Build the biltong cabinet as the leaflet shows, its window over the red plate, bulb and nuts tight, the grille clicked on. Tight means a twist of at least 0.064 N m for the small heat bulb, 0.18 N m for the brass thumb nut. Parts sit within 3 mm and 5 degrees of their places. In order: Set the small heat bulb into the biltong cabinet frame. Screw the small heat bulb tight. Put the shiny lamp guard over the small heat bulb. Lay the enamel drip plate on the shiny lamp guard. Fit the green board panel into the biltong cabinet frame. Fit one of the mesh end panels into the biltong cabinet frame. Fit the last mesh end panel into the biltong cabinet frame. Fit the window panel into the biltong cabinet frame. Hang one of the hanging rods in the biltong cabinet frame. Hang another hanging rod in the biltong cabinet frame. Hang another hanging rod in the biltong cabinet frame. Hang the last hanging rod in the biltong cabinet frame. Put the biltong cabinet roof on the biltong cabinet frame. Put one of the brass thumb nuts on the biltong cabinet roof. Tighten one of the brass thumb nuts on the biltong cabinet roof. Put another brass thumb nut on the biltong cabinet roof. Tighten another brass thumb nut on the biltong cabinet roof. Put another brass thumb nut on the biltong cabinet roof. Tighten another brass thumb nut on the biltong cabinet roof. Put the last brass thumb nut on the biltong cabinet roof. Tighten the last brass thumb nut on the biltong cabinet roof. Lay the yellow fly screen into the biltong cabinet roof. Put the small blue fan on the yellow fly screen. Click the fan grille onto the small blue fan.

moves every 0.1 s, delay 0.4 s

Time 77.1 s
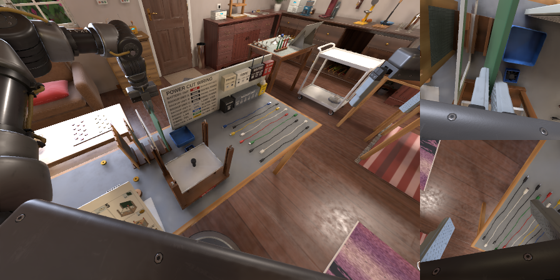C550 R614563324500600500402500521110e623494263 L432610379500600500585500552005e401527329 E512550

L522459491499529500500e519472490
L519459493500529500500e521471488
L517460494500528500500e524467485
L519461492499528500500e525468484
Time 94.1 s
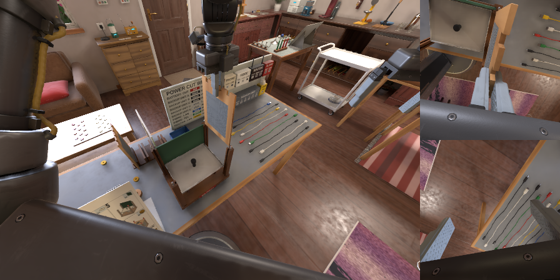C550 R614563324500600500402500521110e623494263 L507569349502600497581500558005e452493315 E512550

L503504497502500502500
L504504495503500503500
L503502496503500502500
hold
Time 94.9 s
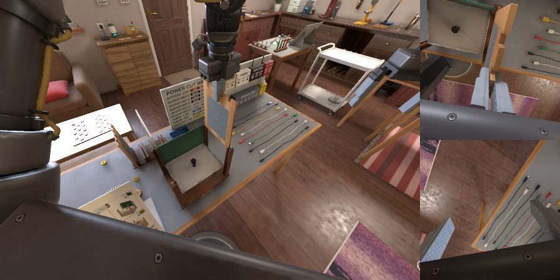C550 R614563324500600500402500521110e623494263 L508573348500600500581500558005e453494316 E512550

L499522500
L499532500
L499538501
L500542501e501522516
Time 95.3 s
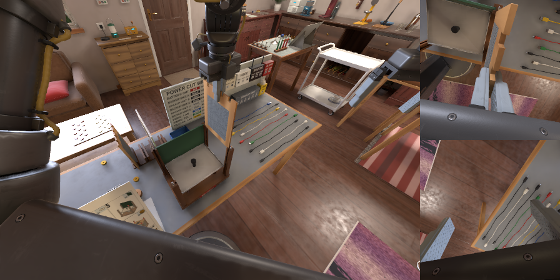C550 R614563324500600500402500521110e623494263 L508573348500600500581500558005e453494316 E512550

L500545501e503524516
L500545501e504525515
L500545501e504527515
L499544500e503527514
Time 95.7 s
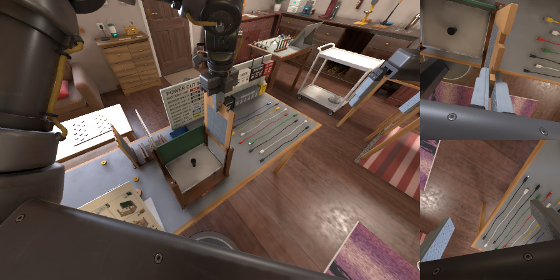C550 R614563324500600500402500521110e623494263 L508585348500600500581500558005e452500322 E512550

L499545500e502528514
L499540500e504525511
L499534500e504522509
L499524500e503516506
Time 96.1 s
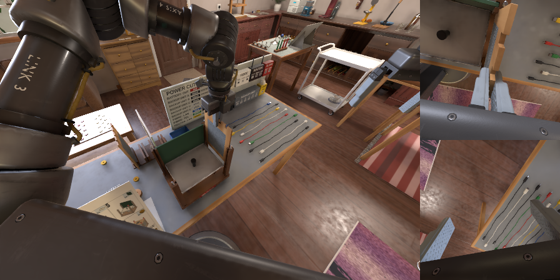C550 R614563324500600500402500521110e623494263 L508604348500600500581500558005e453511329 E512550

L499514501e503509503
L500508501
L499506500
hold
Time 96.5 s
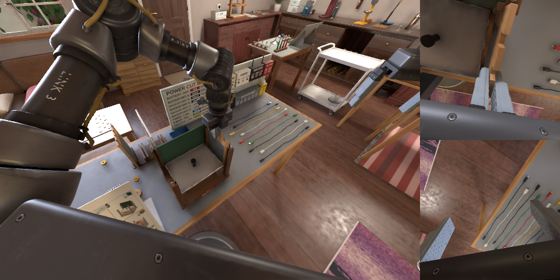C550 R614563324500600500402500521110e623494263 L508621348500600500581500558005e455521333 E512550

hold
hold
L500500500
hold
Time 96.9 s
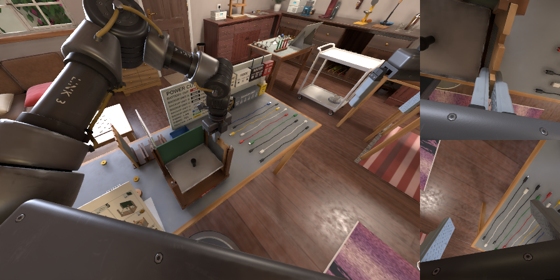C550 R614563324500600500402500521110e623494263 L508626348500600500581500558005e456525334 E512550

hold
hold
L500500500500500500520
hold
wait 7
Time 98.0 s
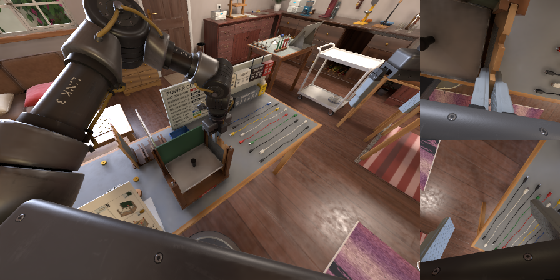C550 R614563324500600500402500521110e623494263 L508626348500600500581500558006e456525334 E512550

hold
L499490500
L498479500
L499472500
L499472500
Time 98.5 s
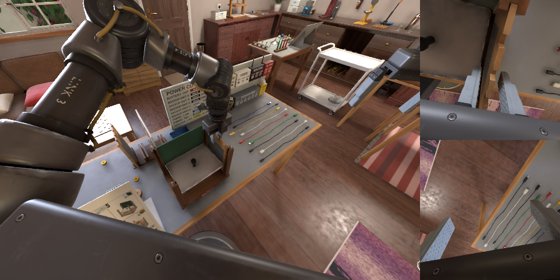C550 R614563324500600500402500521110e623494263 L508626348500600500581500558025e456525334 E512550

L494474503
L487476509499502500500
L475476517499504500500
L466476523500505500509e474482494
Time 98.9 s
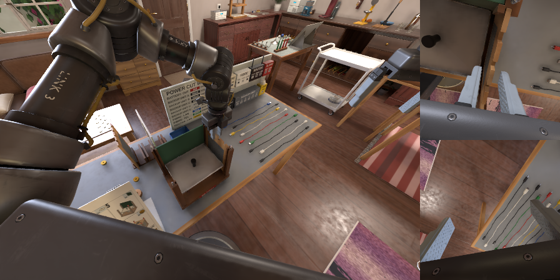C550 R614563324500600500402500521110e623494263 L508617348500600500581500558025e454520333 E512550

L466479523500504500500e476485494
L472485518500503500500e481490495
L483492510
hold
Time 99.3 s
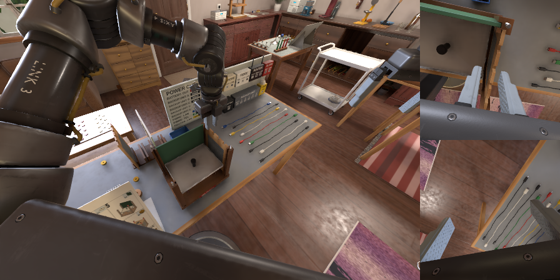C550 R614563324500600500402500521110e623494263 L500607353500600500583500555025e448513331 E512550

hold
hold
L500500500
hold
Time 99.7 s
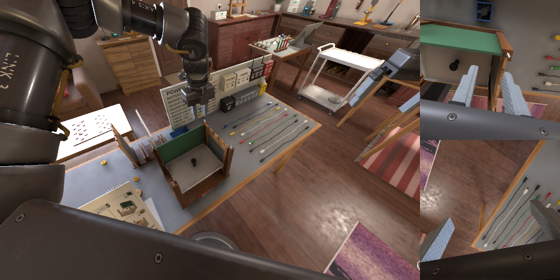C550 R614563324500600500402500521110e623494263 L491601359501600499585500552034e440509329 E512550

hold
hold
B500500501
B500500509
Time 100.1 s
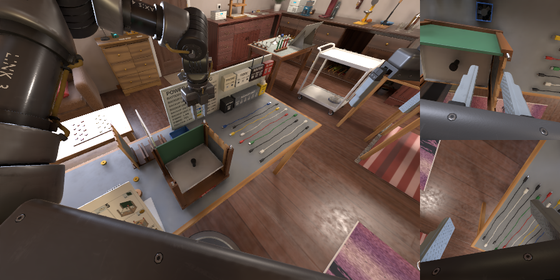C550 R614563324500600500402500521110e623494263 L491601360500600500585500552034e440509329 E512550

B500500525
R498499501 L498500500 B500500542
R496499502 L496500501 B500500555
L496500501 B500500565
R497499501 B500500568
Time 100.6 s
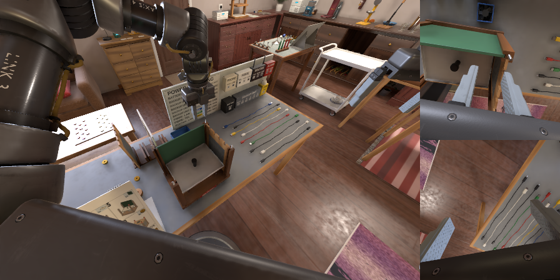C550 R614563324500600500402500521110e623494262 L491601360500600500585500552034e441509329 E512550

B500500567
B500500559
B500500548
B500500531
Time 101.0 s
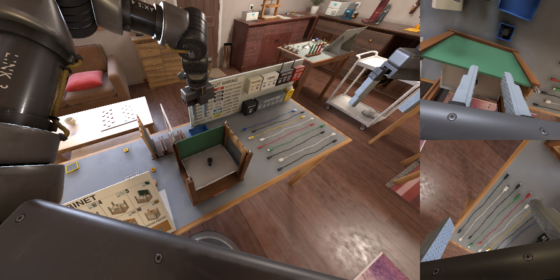C550 R614563324500600500402500521110e624494259 L491601359500600499585500552034e443509330 E512550

R502501498 B500500515
R503501498 L503500499
hold
R502500499
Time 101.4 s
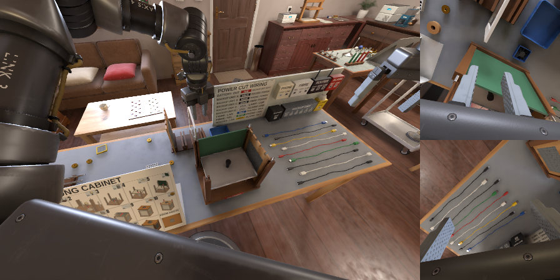C550 R613563324500600500402500521110e623494262 L491601359501600500585500552034e442509329 E512550

hold
hold
hold
hold
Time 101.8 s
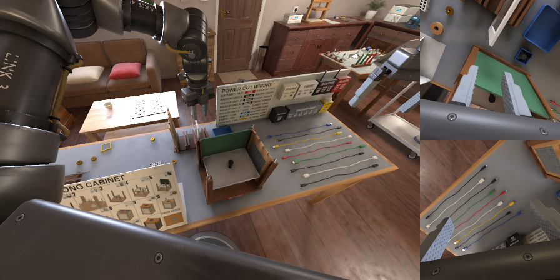C550 R614563324500600500402500521110e622494263 L491601359500600500585500552034e440509329 E512550

hold
L492503505500501500500
L480506512500503500500
L466509520500506500500e476513507
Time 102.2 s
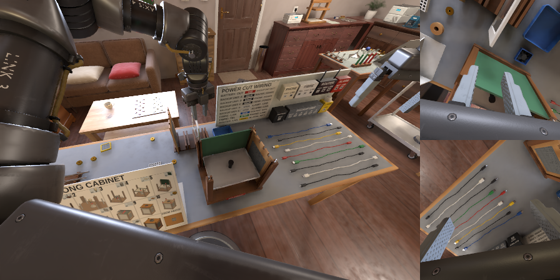C550 R614563324500600500402500521110e623494263 L491601359500600500585500552034e440509329 E512550

L456511526500510500500e468521509
L450515530500512500500e468522508
L449517532500512500500e470522506
L451515531501512500500e476519505
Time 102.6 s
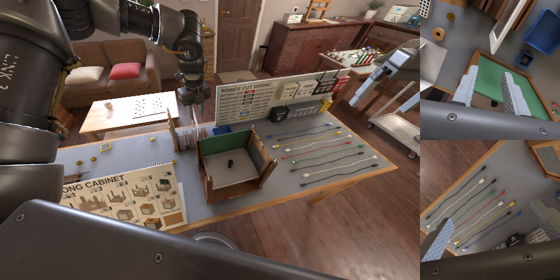C550 R614563324500600500402500521110e622494263 L486603363500600500587500550034e438510329 E512550

L454514529501511501500e481521505
L463512524501508501500e487517504
L472512517500505500500
L484513509500503500500
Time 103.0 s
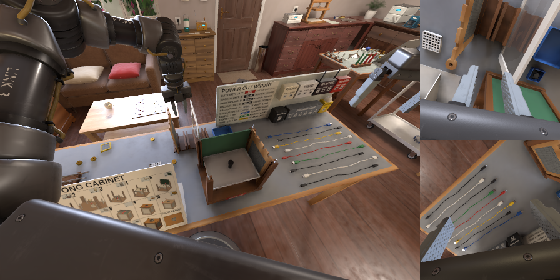C550 R614563324500600500402500521110e623494263 L465609375501600499594500534034e426518332 E512550

L493514504
L498509501
L500503500501500500500
hold
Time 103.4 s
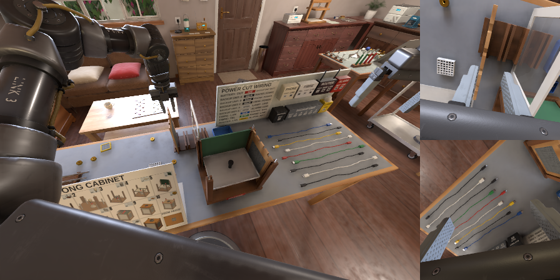C550 R614563324500600500402500521110e623494263 L451614384501600499597500524034e419525334 E512550

hold
L501507499
L501515499e497516504
L501523498
